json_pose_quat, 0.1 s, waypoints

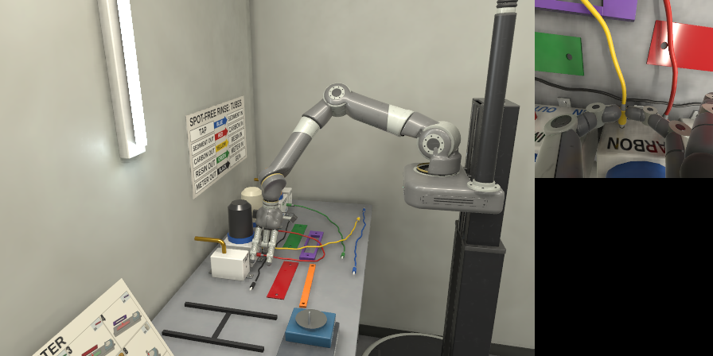R 647 106 835, 9 0 -100, -6 100 -1, 5, tips 0 -16 157, 30 125 156, 0 12 159, -30 126 155. Base. Camera 228 1478 1570, 27 -91 -30, -96 -28 -3
{"arm": {"position": [0.647, 0.106, 0.835], "rotation": [0.047, -0.032, 0.998, -0.001], "gripper": 0.005, "thumb": [0.000, -0.016, 0.157], "index": [0.030, 0.125, 0.156], "middle": [0.000, 0.012, 0.159], "ring": [-0.030, 0.126, 0.155]}, "base": [0.000, 0.000, 0.000]}

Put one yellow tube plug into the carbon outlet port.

{"arm": {"position": [0.652, 0.107, 0.836], "rotation": [0.047, -0.033, 0.998, -0.002], "gripper": 0.000, "thumb": [0.000, -0.002, 0.148], "index": [0.030, 0.127, 0.156], "middle": [0.000, -0.013, 0.143]}}
